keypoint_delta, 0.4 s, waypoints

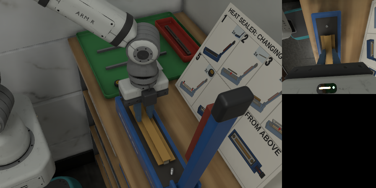R 1 629 560, 0 100 0, 93 0 37, 20. Base. Camera 717, -1 70 71, 100 1 0

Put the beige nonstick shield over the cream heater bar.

R500506500520499507483499493 B500500500
